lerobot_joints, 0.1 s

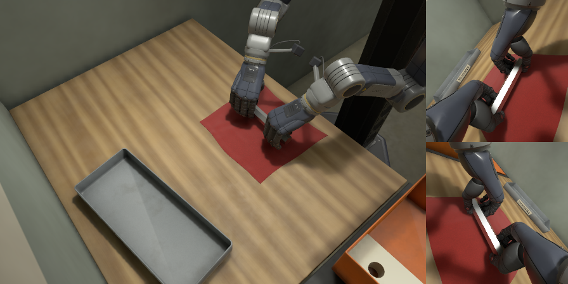R joints 34 31 -63 102 25 -76 7, 485 -58 839, 0 0 -100, 85 52 0, 10, tips 17 34 123, 21 63 125, 4 55 122, -13 58 122, -28 60 109. L joints -24 18 11 102 8 -84 -18, 486 57 839, 0 0 -100, -86 52 0, 10, tips 17 -34 123, 21 -64 125, 4 -56 122, -12 -58 122, -28 -59 109. Torso joints 554. Base. Camera 927 405 1574, -32 -49 -81, -80 60 -5
{"right_j1.pos": 34.0, "right_j2.pos": 30.6, "right_j3.pos": -63.4, "right_j4.pos": 101.7, "right_j5.pos": 25.3, "right_j6.pos": -76.4, "right_j7.pos": 6.8, "right_grip.pos": 10, "right_thumb_x.pos": 17.2, "right_thumb_y.pos": 34.5, "right_thumb_z.pos": 123.0, "right_index_x.pos": 20.8, "right_index_y.pos": 63.3, "right_index_z.pos": 124.7, "right_middle_x.pos": 4.2, "right_middle_y.pos": 55.0, "right_middle_z.pos": 122.0, "right_ring_x.pos": -12.5, "right_ring_y.pos": 57.7, "right_ring_z.pos": 121.9, "right_little_x.pos": -27.7, "right_little_y.pos": 59.6, "right_little_z.pos": 109.2, "left_j1.pos": -24.0, "left_j2.pos": 17.9, "left_j3.pos": 11.5, "left_j4.pos": 101.7, "left_j5.pos": 8.0, "left_j6.pos": -83.7, "left_j7.pos": -17.5, "left_grip.pos": 11, "left_thumb_x.pos": 16.7, "left_thumb_y.pos": -34.3, "left_thumb_z.pos": 122.9, "left_index_x.pos": 20.9, "left_index_y.pos": -63.6, "left_index_z.pos": 124.9, "left_middle_x.pos": 4.3, "left_middle_y.pos": -55.9, "left_middle_z.pos": 122.2, "left_ring_x.pos": -12.4, "left_ring_y.pos": -57.7, "left_ring_z.pos": 121.8, "left_little_x.pos": -28.0, "left_little_y.pos": -59.4, "left_little_z.pos": 109.4, "t1.pos": 553.9, "forward.pos": 0.0, "left.pos": 0.0, "turn_left.pos": 0.0}

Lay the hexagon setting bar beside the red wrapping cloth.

{"right_j1.pos": 34.2, "right_j2.pos": 30.6, "right_j3.pos": -63.4, "right_j4.pos": 101.4, "right_j5.pos": 25.9, "right_j6.pos": -76.2, "right_j7.pos": 6.0, "right_grip.pos": 0, "right_thumb_x.pos": 15.7, "right_thumb_y.pos": 35.9, "right_thumb_z.pos": 122.5, "right_index_x.pos": 20.8, "right_index_y.pos": 61.8, "right_index_z.pos": 124.2, "right_middle_x.pos": 4.2, "right_middle_y.pos": 55.1, "right_middle_z.pos": 121.5, "right_ring_x.pos": -12.6, "right_ring_y.pos": 58.3, "right_ring_z.pos": 121.9, "right_little_x.pos": -27.7, "right_little_y.pos": 59.5, "right_little_z.pos": 109.2, "left_j1.pos": -23.7, "left_j2.pos": 17.9, "left_j3.pos": 11.5, "left_j4.pos": 101.3, "left_j5.pos": 8.6, "left_j6.pos": -83.6, "left_j7.pos": -18.7, "left_grip.pos": 0, "left_thumb_x.pos": 15.3, "left_thumb_y.pos": -35.8, "left_thumb_z.pos": 122.4, "left_index_x.pos": 20.9, "left_index_y.pos": -62.2, "left_index_z.pos": 124.9, "left_middle_x.pos": 4.3, "left_middle_y.pos": -55.9, "left_middle_z.pos": 121.7, "left_ring_x.pos": -12.5, "left_ring_y.pos": -58.2, "left_ring_z.pos": 121.8, "left_little_x.pos": -28.0, "left_little_y.pos": -60.2, "left_little_z.pos": 109.4, "t1.pos": 554.1, "forward.pos": 0.0, "left.pos": 0.0, "turn_left.pos": 0.0}
